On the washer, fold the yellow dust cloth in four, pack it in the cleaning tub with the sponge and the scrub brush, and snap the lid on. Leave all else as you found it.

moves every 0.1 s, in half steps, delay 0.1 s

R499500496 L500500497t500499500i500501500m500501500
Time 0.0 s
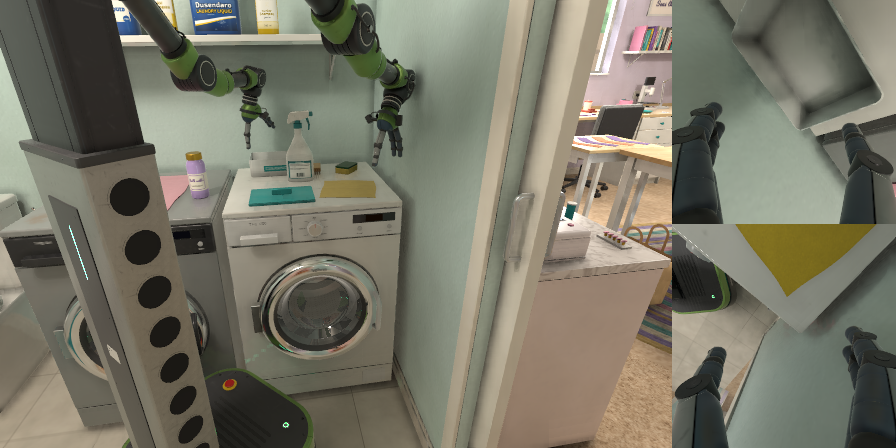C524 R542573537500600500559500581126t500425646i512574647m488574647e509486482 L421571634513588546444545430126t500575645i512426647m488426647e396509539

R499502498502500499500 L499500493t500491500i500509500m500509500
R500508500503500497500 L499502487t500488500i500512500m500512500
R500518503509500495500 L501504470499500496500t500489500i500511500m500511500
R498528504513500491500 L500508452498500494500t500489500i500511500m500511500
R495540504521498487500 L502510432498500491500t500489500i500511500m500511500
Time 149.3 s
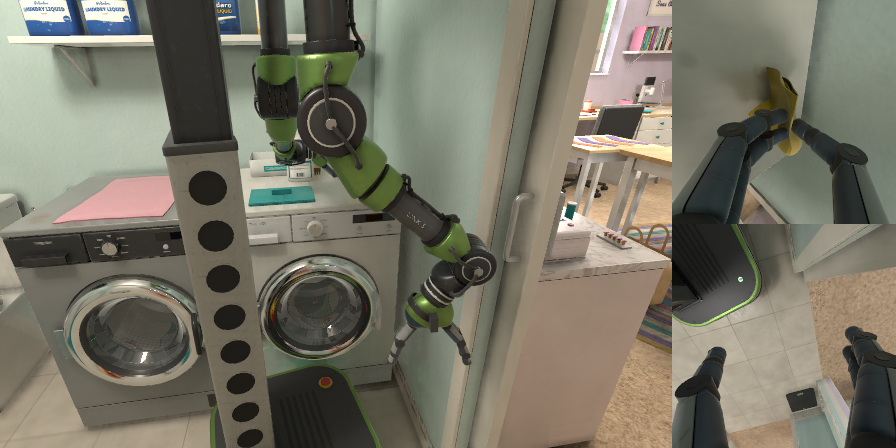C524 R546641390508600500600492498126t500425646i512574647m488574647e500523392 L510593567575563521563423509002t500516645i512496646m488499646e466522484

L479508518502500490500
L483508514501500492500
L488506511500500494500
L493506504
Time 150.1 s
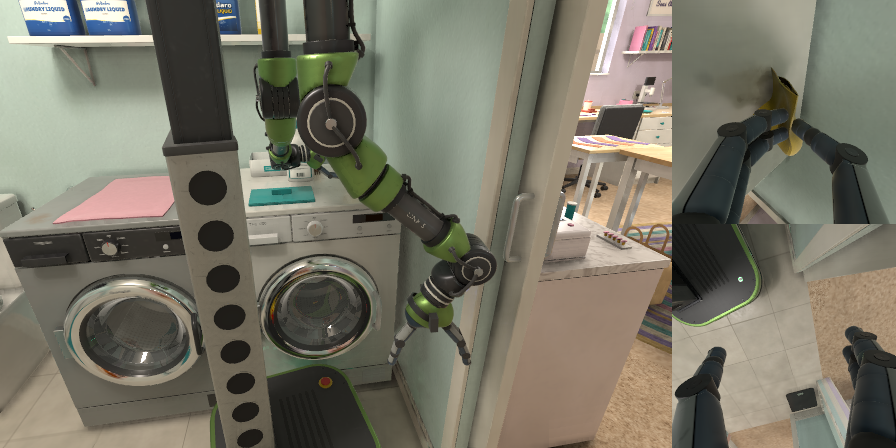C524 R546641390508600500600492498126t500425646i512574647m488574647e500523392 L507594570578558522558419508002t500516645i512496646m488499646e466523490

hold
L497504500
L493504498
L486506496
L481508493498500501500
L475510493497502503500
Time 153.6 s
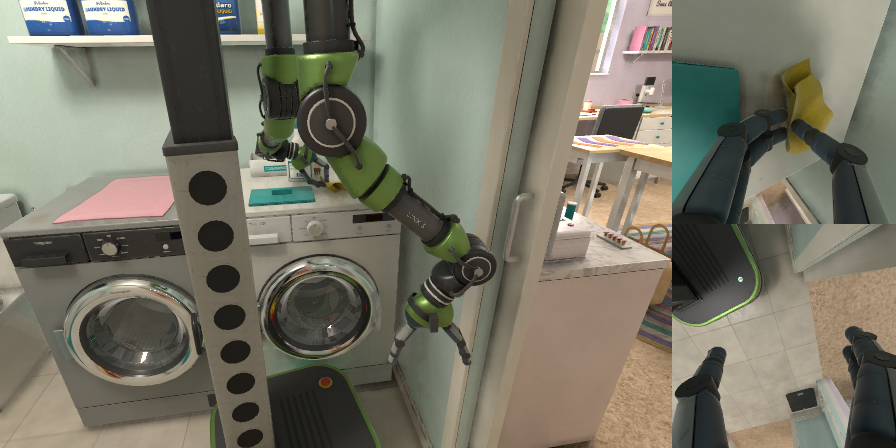C524 R546641390508600500600492498126t500425646i512574647m488574647e500523392 L488601563554583515582444514002t500516645i512496646m488499646e470522482

L500504500500500503500
hold
hold
L500504500500500500500
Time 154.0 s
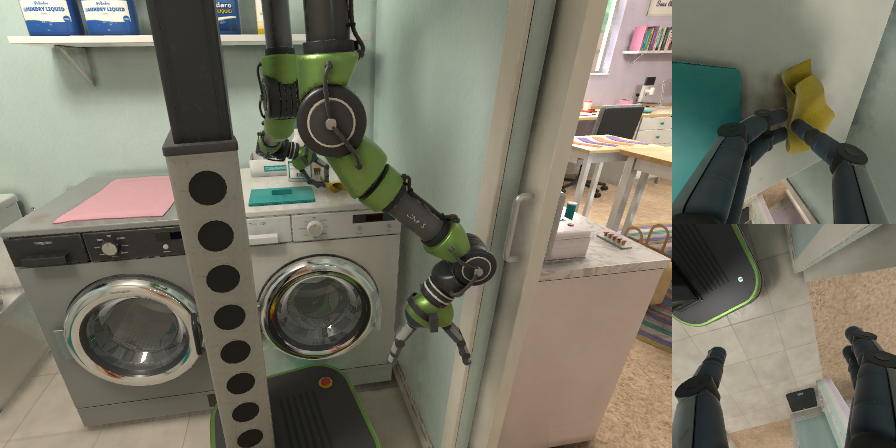C524 R546641390508600500600492498126t500425646i512574647m488574647e500523392 L488602563553584515583445514002t500516645i512496646m488499646e470522482

Lt500492497m500505497
Lt500496498i500500499m500498499
Lt500504500i500488501m500485501
Lt500510501i500480501m500478501
Lt500511501i500480500m500479501
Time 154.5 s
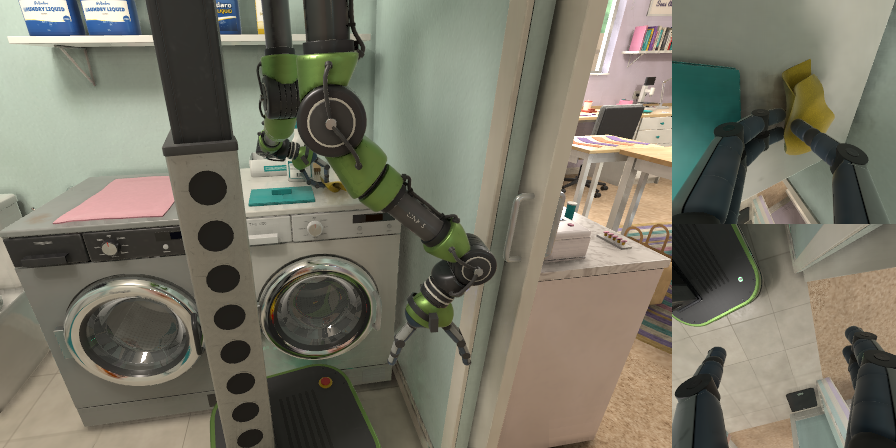C524 R546641390508600500600492498126t500425646i512574647m488574647e500523392 L488602563553584515583445514014t500519645i512487647m488488647e470522482

Li500487500
hold
hold
hold
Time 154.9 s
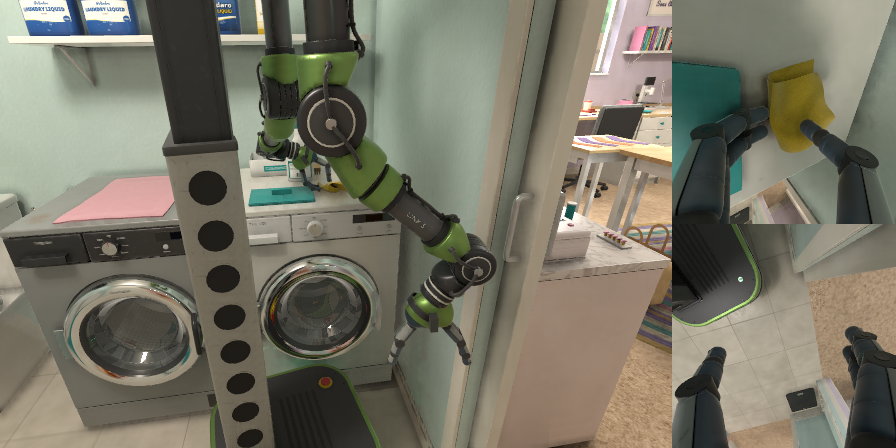C524 R546641390508600500600492498126t500425646i512574647m488574647e500523392 L488602563553584515583445514035t500527645i512475647m488474647e470522482

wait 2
L496502498
L493500498498500501500
L489496496498500504500
L486492496498500507500
L483486496498500510500
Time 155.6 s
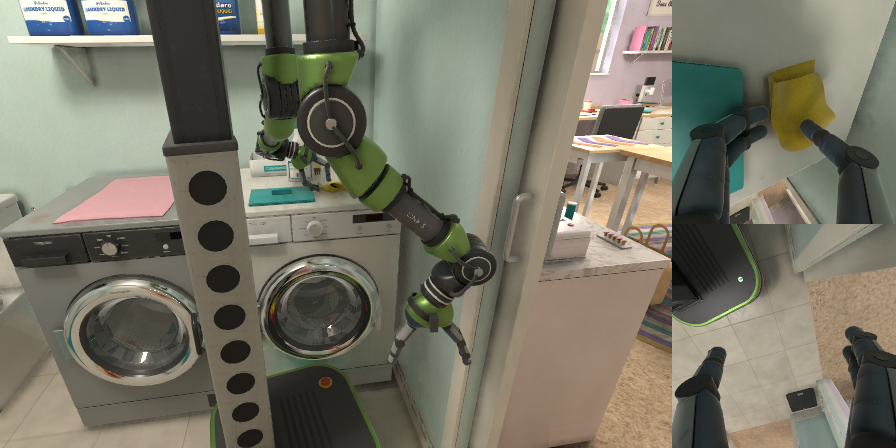C524 R546641390508600500600492498126t500425646i512574647m488574647e500523392 L487601563552584514583446514035t500527645i512475647m488474647e470522481

L483480496496500514500
L483476496496502517500
L485474495495502518500
L486474496495502518500
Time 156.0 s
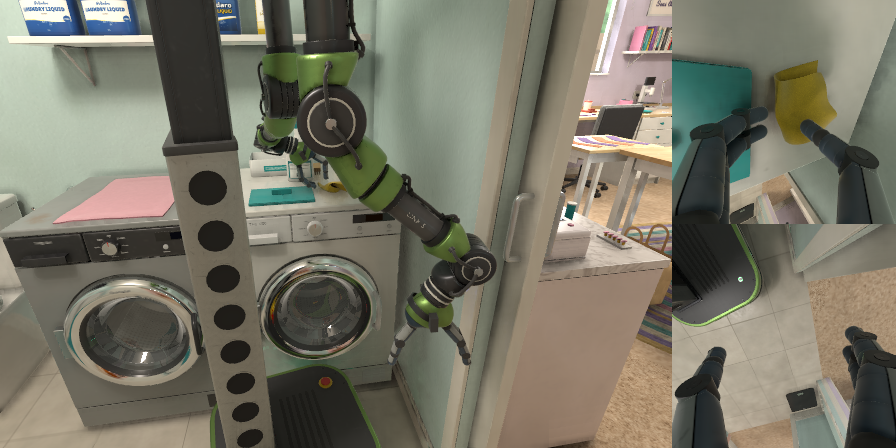C524 R546641390508600499600492498126t500425646i512574647m488574647e500523392 L484597562546588513587453515035t500527645i512475647m488474647e471521478

L489476496496500517500
L492482497498500513500
L495490497498500510500
hold
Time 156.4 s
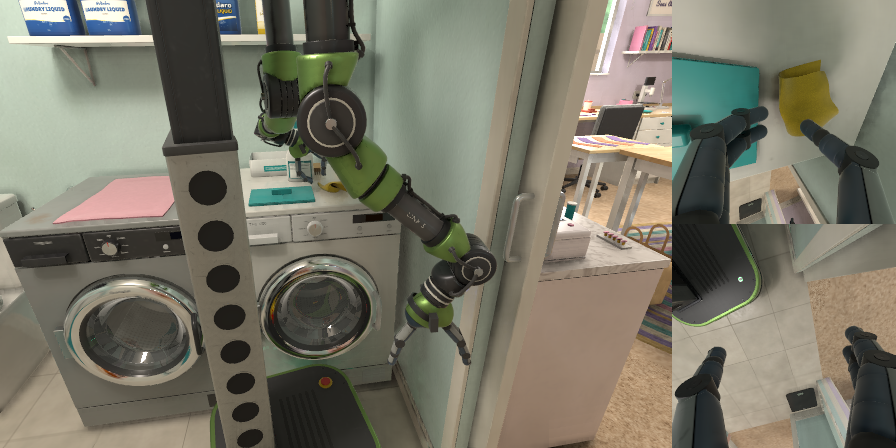C524 R546641390508600500600492498126t500425646i512574647m488574647e500523392 L483593561538592511591461516035t500527645i512475647m488474647e471520476

L497500500
hold
hold
hold
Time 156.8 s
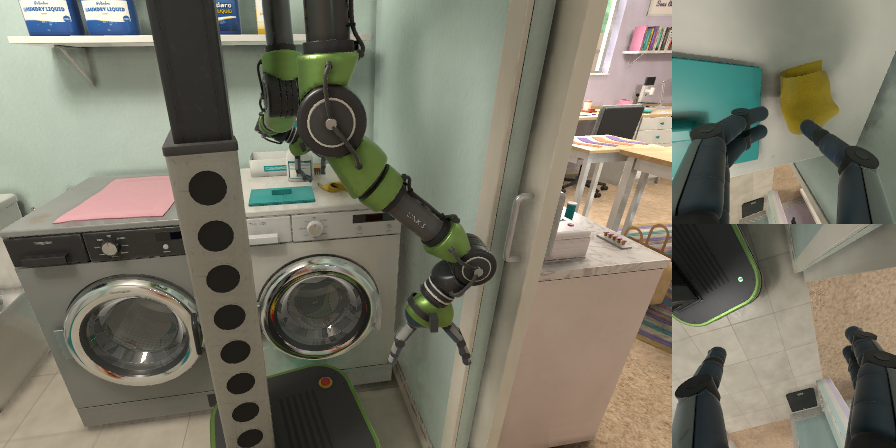C524 R546641390508600500600492498126t500425646i512574647m488574647e500523392 L482593561536593510591463516035t500527645i512475647m488474647e471520475

L501504502498498501500t500508500i500492500m500492500
L504504502498496504500t500510500i500489500m500490500
L510506502498492510500t500509500
L517506504495490515500i500495500
L521508506493486522500
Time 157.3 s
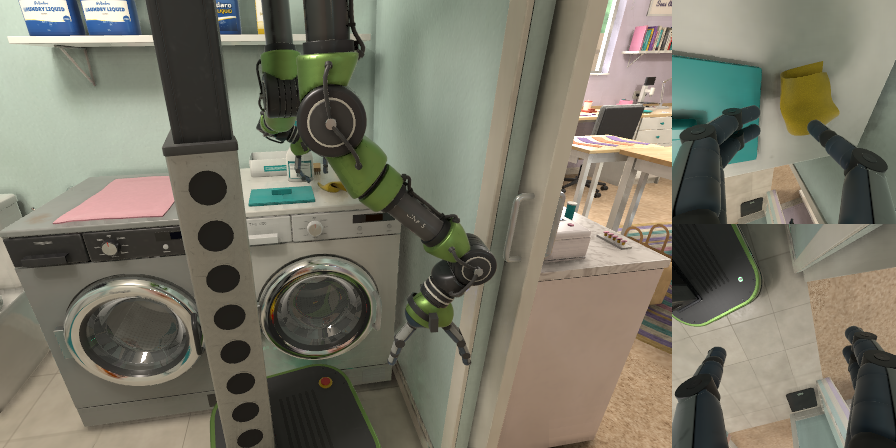C524 R546641390508600499600492498126t500425646i512574647m488574647e500523392 L483593562532594510592467519054t500536645i512465647m488465647e471520474

L525508507491484526500
L526508509490482528500
L528510510490480528500
L528514510488480526500
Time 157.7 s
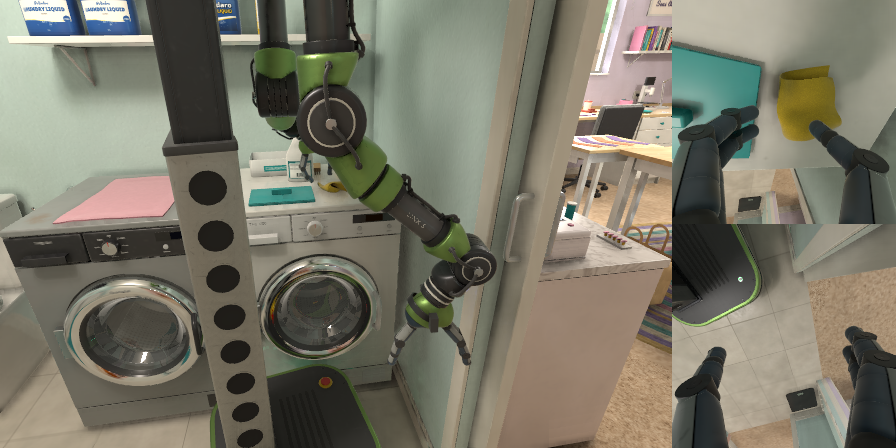C524 R546641390508600500600492498126t500425646i512574647m488574647e500523392 L487594563517598506594482529055t500537645i512464647m488465647e466520471

L526522509490482525500
L522530507492486521500
L518538505495490515500
L511542504
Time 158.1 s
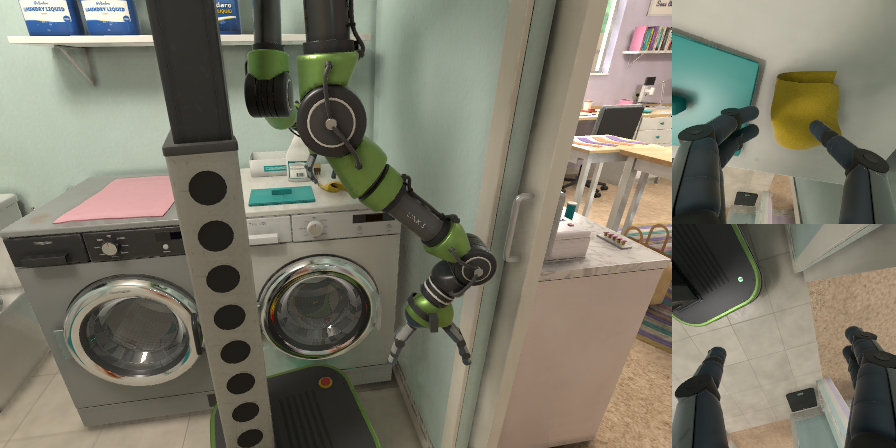C524 R546641390508600500600492498126t500425646i512574647m488574647e500523392 L490598564505600502592495538055t500537645i512464647m488465647e462520474

L507546502498498507500
L504544502
L503540500
L500532500
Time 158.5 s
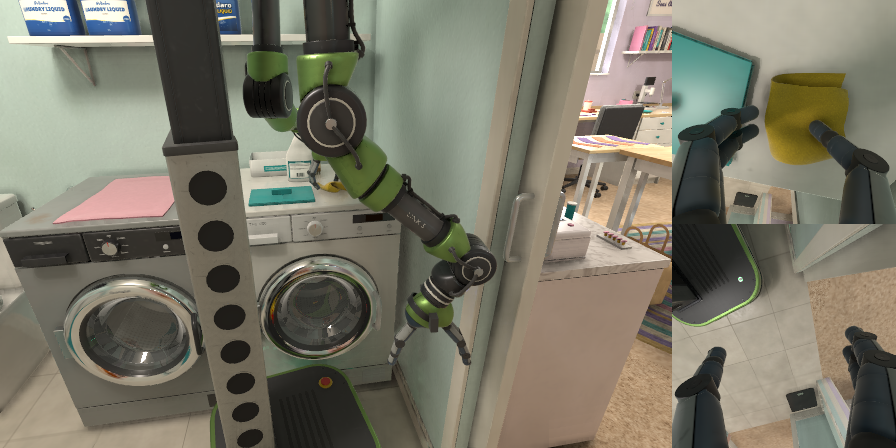C524 R546641390508600500600492498126t500425646i512574647m488574647e500523392 L491604564502600501592498539055t500537645i512464647m488465647e461521476

L500524500
hold
hold
L499510498
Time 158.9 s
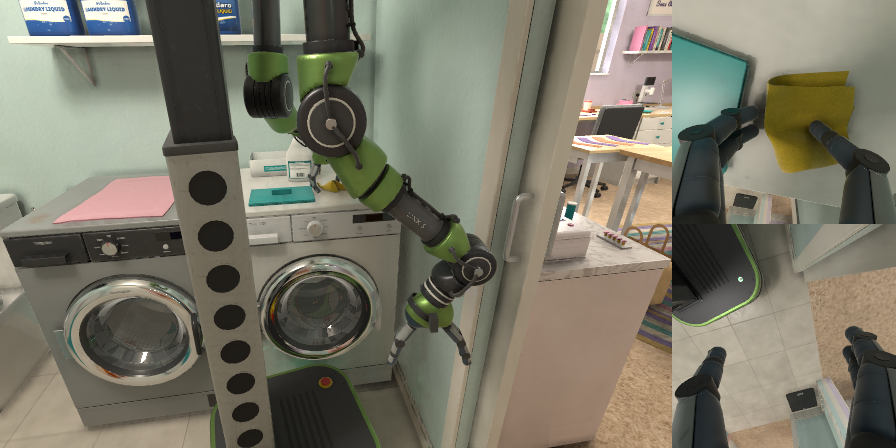C524 R546641390508600500600492498126t500425646i512574647m488574647e500523392 L492606564502600502592497539055t500537645i512464647m488465647e462521477

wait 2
L497508500500500497500t500495501i500505500m500505500
L497508500500498494500
Lt500495500i500505500m500505500
L497508497500500497500t500495500i500505500m500506500
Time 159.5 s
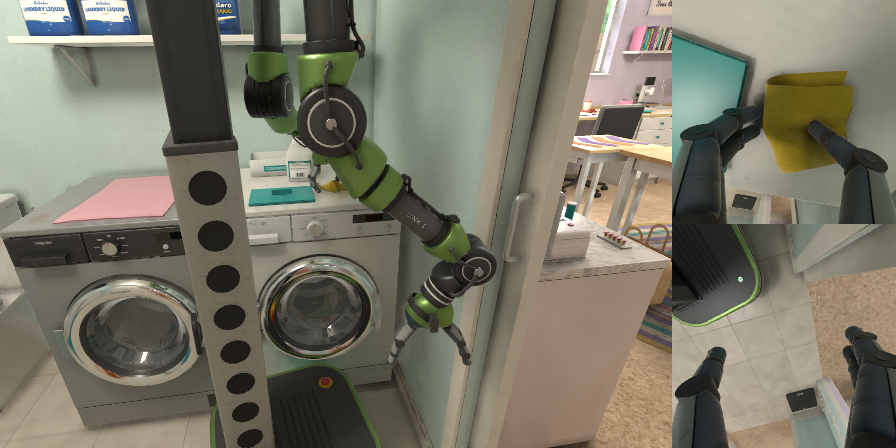C524 R546641390508600500600492498126t500425646i512574647m488574647e500523392 L492606565504600502592495539049t500534646i512468647m488468647e462521477

Lt500494500i500506500m500506500
Lt500495500i500506500m500506500
L499508498t500495500i500506500m500506500
Lt500495500i500506500m500506500
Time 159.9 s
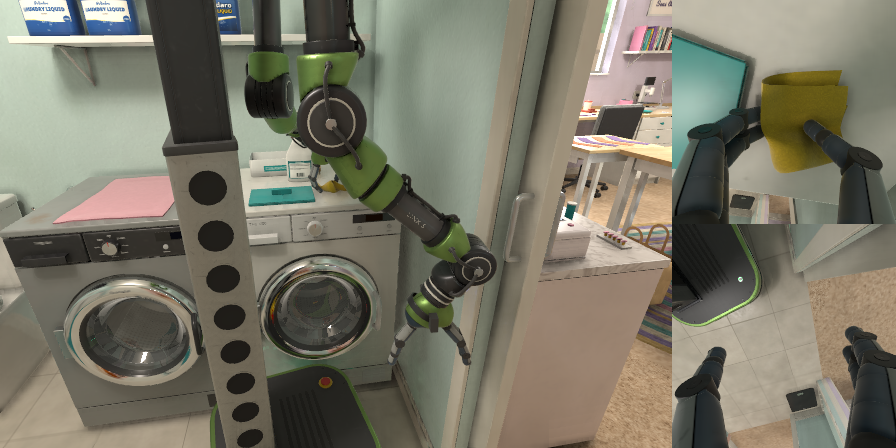C524 R546641390508600500600492498126t500425646i512574647m488574647e500523392 L491606565506600503592494539038t500530646i512474647m488475647e462521476

Lt500495500i500506500m500506500
Lt500495500i500506500m500506500
Lt500495500i500506500m500506500
Lt500499500i500506500m500506500
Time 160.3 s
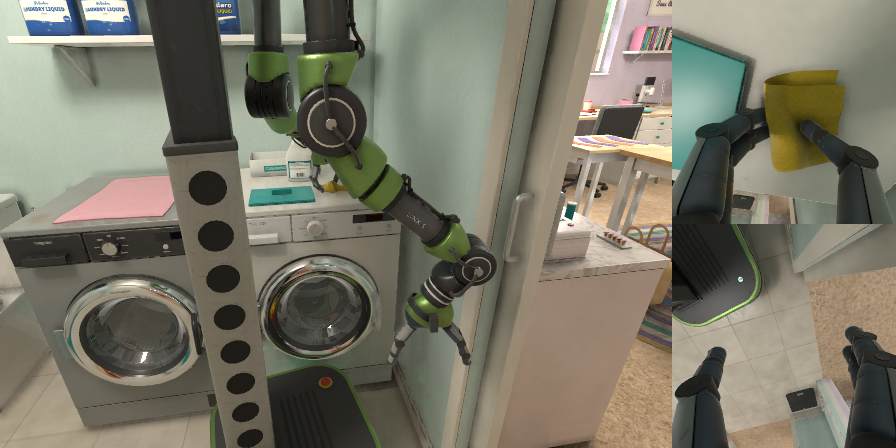C524 R546641390508600500600492498126t500425646i512574647m488574647e500523392 L492606565506600503592494539029t500526646i512480647m488481647e462521477

Li500506499m500507499
Li500507499m500507499
Li500507499m500507499
Lm500506500
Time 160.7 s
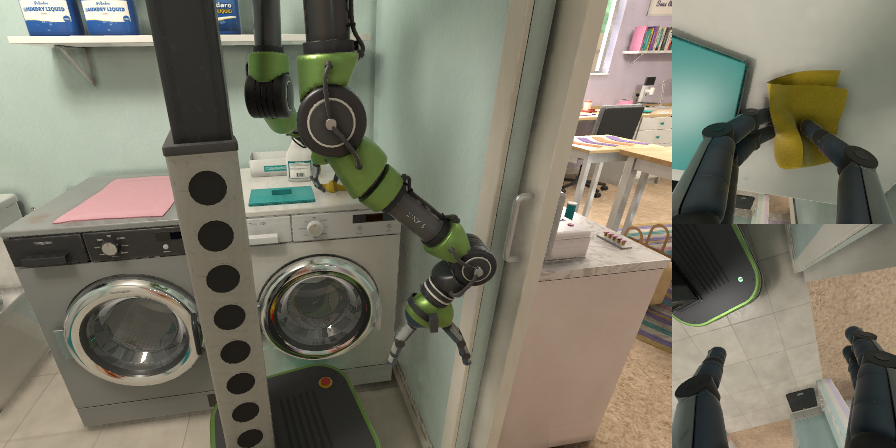C524 R546641390508600500600492498126t500425646i512574647m488574647e500523392 L491606565506600503592494539024t500527646i512485647m488486647e462521477

Li500506500m500506500
Li500506500m500507500
Li500507500m500508499
Lt500499500i500508499m500508499
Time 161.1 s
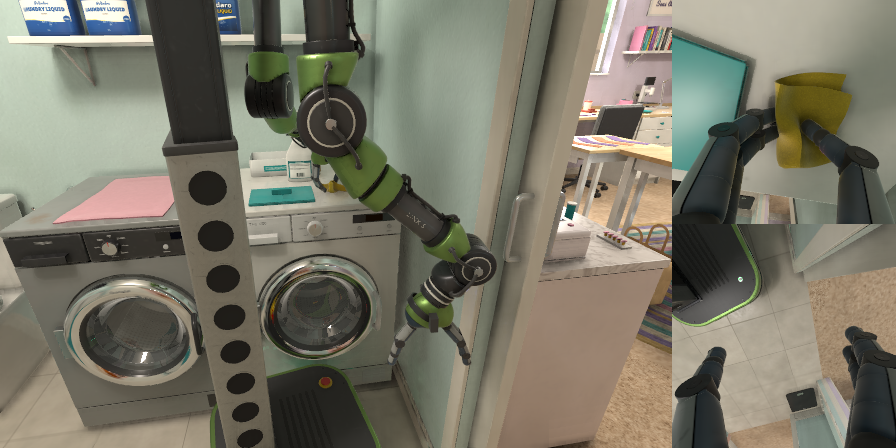C524 R546641390508600500600492498126t500425646i512574647m488574647e500523392 L491606565506600503592494539021t500528646i512489648m488491648e462521477

Li500508499m500508499
Li500509499
Lt500497499i500504498m500504498
Lt500492498i500506497m500506497
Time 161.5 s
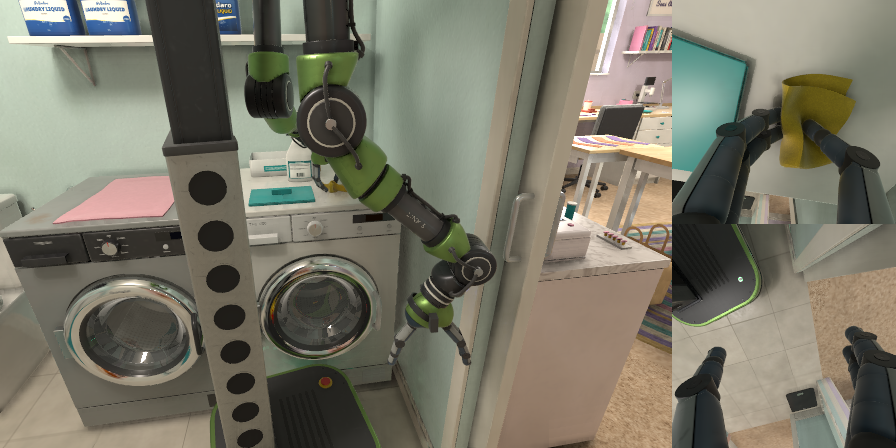C524 R546641390508600500600492498126t500425646i512574647m488574647e500523392 L491606565506600503592494539017t500529646i512494648m488496648e462521477

Lt500489497i500508496m500508496
Lt500489497i500508496m500508496
hold
hold
